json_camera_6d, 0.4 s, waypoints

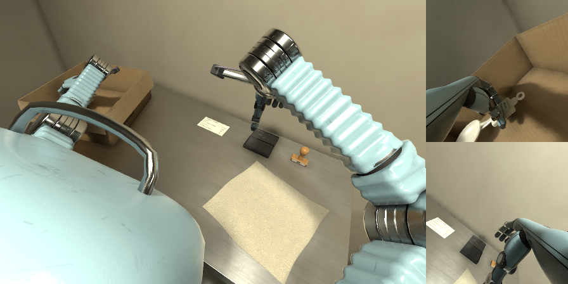R 135 -78 535, -9 73 68, 51 -55 66, 108, tips 16 23 126, 25 155 127, 7 155 127, -11 156 122, -28 156 103. L -556 -179 866, -9 73 68, 94 29 -19, 36, tips 16 -64 127, 24 -116 127, 6 -116 127, -11 -116 123, -28 -113 106. Camera 1462, 9 -73 -68
{"right": {"position": [0.135, -0.078, 0.535], "rotation": [-0.855, -0.404, 0.325, 0.511, -0.552, 0.659], "gripper": 0.108, "thumb": [0.016, 0.023, 0.126], "index": [0.025, 0.155, 0.127], "middle": [0.007, 0.155, 0.127], "ring": [-0.011, 0.156, 0.122], "little": [-0.028, 0.156, 0.103]}, "left": {"position": [-0.556, -0.179, 0.866], "rotation": [0.341, -0.622, 0.705, 0.936, 0.294, -0.194], "gripper": 0.036, "thumb": [0.016, -0.064, 0.127], "index": [0.024, -0.116, 0.127], "middle": [0.006, -0.116, 0.127], "ring": [-0.011, -0.116, 0.123], "little": [-0.028, -0.113, 0.106]}}

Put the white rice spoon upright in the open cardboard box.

{"right": {"position": [0.136, -0.078, 0.534], "rotation": [-0.855, -0.404, 0.325, 0.512, -0.551, 0.659], "gripper": 0.108, "thumb": [0.016, 0.023, 0.126], "index": [0.025, 0.155, 0.127], "middle": [0.007, 0.155, 0.127], "ring": [-0.011, 0.156, 0.122], "little": [-0.028, 0.156, 0.103]}, "left": {"position": [-0.558, -0.156, 0.887], "rotation": [0.352, -0.614, 0.706, 0.932, 0.303, -0.201], "gripper": 0.021, "thumb": [0.017, -0.077, 0.125], "index": [0.024, -0.106, 0.126], "middle": [0.006, -0.111, 0.126], "ring": [-0.011, -0.114, 0.123], "little": [-0.028, -0.113, 0.106]}}
